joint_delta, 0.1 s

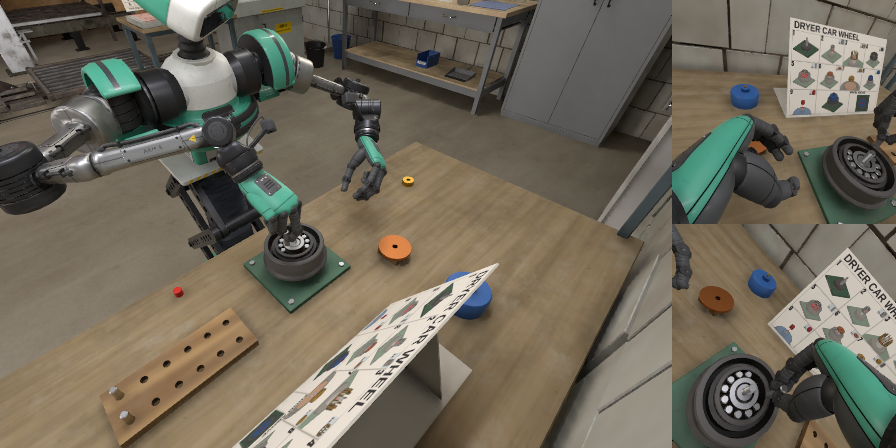R joints 100 50 -83 114 66 -73 52, 525 -105 1006, 0 0 -100, 97 26 0, 0, tips 15 38 124, 24 50 125, 6 57 125, -10 42 56, -22 42 51. L joints 42 59 -32 121 69 -50 62, 511 103 993, 0 -74 -67, -100 0 0, 28, tips 15 -25 124, 24 -68 125, 6 -68 125, -10 -41 66, -22 -40 60. Torso joints 230. Base. Camera 942 -367 1471, -53 51 -68, 69 72 0

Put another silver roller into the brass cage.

R487501494504484511507499t502513495i498494498m500492496r500499500l500500500 L499501500500501501499501t500500500i500500500m500501500r500500499l500500500 B500500500
